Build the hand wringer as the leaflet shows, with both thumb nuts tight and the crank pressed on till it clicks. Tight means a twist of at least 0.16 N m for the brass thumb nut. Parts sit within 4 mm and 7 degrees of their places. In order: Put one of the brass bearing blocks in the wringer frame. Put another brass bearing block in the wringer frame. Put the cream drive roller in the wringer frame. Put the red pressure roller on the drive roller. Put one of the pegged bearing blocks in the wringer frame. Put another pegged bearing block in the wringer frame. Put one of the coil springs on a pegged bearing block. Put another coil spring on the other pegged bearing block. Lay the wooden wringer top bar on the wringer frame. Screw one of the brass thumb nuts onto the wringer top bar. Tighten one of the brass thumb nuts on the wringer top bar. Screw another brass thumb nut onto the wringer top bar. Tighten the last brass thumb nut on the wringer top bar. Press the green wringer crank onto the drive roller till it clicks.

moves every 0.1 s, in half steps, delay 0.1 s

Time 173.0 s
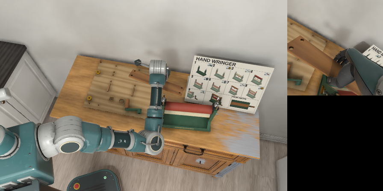C561 R518751411489598482534520592050t516515624i521580625m504580625r487580621l472576609e502730321

R590444440507490498500
R588448437508488496500
R588452433510486495500
R588458431513482493500
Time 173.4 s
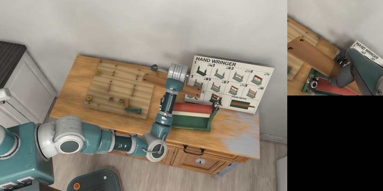C561 R536741399493599488527514595050t515514624i521580625m504580625r488580622l472576609e504727315

R589470429515480492500
R586488430517480493500e503494470
R568512443515482492500
R540534466510486495500
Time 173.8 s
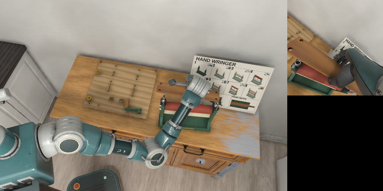C561 R553739386498600498515502599050t515514624i521580625m504580625r488580622l472576609e504727309

R512538487506492495500
R501524498
hold
R496498499
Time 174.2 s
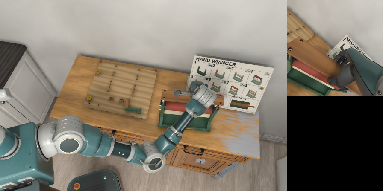C561 R556744384500600501511499599050t515514624i521580625m504580625r488580622l472576609e503729307

hold
hold
R496500501
R495502503
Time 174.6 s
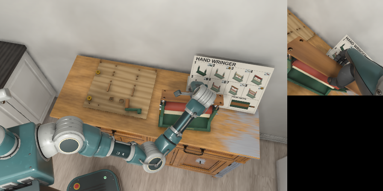C561 R555744384500600501511499599050t515514624i521580625m504580625r488580622l472576609e502730307

R495504503
R496504501
R496504499t501527494i500486498
R498504499500498500500
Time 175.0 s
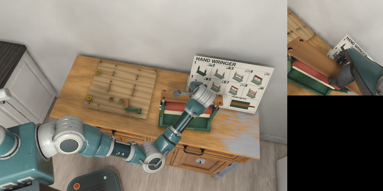C561 R555745384500600501511499599050t515514624i521580625m504580625r488580622l472576609e502730307

R498504499
R498504499
hold
R496500499
